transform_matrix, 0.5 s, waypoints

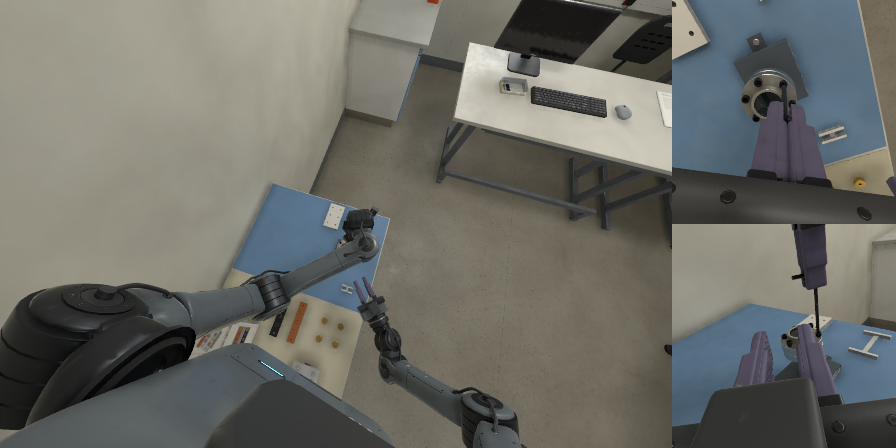R 309 -20 181, 61 79 0, 79 -61 0, 24. L 434 68 191, 0 0 -100, -40 -92 0, 4. Base. Camera 207 25 1013, 29 16 -94, 47 -88 0
right matrix: 0.001 0.789 0.615 0.309 -0.001 -0.615 0.789 -0.020 1.000 -0.002 0.000 0.181; gripper: 0.024
left matrix: 0.915 -0.403 -0.002 0.434 -0.403 -0.915 0.001 0.068 -0.002 0.000 -1.000 0.191; gripper: 0.004
base: 0.000 0.000 0.000

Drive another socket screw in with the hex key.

right matrix: 0.002 0.788 0.615 0.309 0.000 -0.615 0.788 -0.020 1.000 -0.002 -0.001 0.181
left matrix: 0.920 -0.392 0.000 0.434 -0.392 -0.920 -0.003 0.069 0.001 0.003 -1.000 0.185; gripper: 0.000
